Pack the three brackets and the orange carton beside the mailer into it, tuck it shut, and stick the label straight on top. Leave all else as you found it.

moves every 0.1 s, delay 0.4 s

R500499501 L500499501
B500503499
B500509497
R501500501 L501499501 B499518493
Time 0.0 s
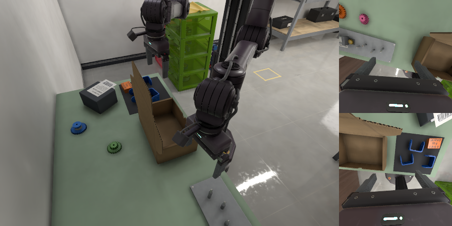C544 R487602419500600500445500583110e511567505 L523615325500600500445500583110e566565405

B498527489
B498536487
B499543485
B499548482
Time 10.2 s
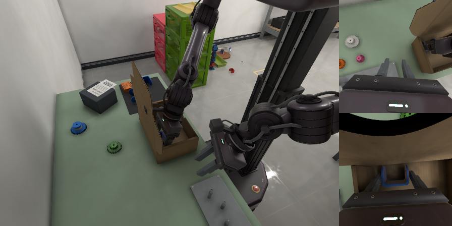C544 R491646362468594487462500593078e534562450 L520619321443582498496500600036e637553331

R497451521501502500511
R490470537
R485489552500501500500
R482498558500501500500
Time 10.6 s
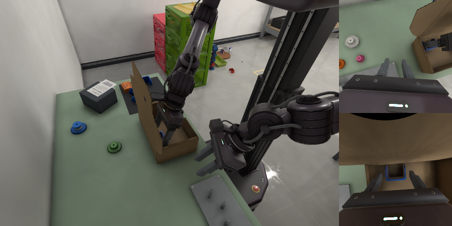C544 R492632363468594486462501593078e534563454 L520619321443582498496500600036e637553331

R481500557500502500500
R482501555e518498530
R484501555e519497527
R483501555500502501500e522498521
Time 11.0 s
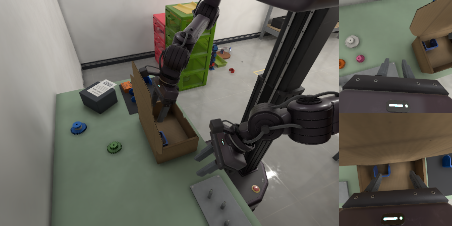C544 R486621380468594487464500593086e538564468 L520619321443582498496500600036e637553331

R480503556e522499515
R476510552e512499508
R472518546501501500500e500498504
R469523543501502500500e492498503
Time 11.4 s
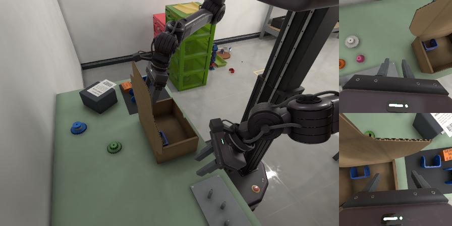C544 R478622404468594488465500594089e547564482 L520619321443582498496500600036e637553331

R470522539500502500500e489498503
R483513525
R495503509
hold
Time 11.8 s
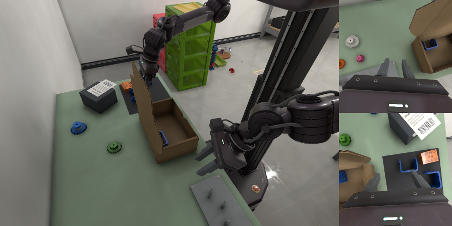C544 R467627425467594489467500595089e553563487 L520619321443582498496500600036e637553331

hold
hold
hold
R498516499500498500500
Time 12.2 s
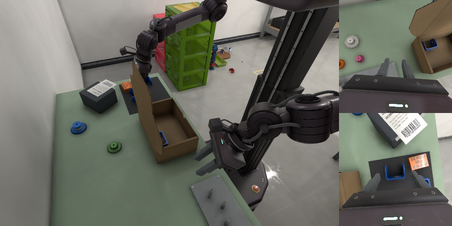C544 R460632434467594489469500595089e550563488 L520619321443582498496500600036e637553331

R497531498500497500500
R498531499
R499523500
R501512500
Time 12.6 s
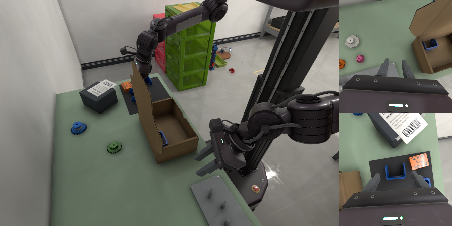C544 R460633434467594489468500595089e550563488 L520619321443582498496500600036e637553331

hold
hold
R501499500500500500460
R500500500500500500460
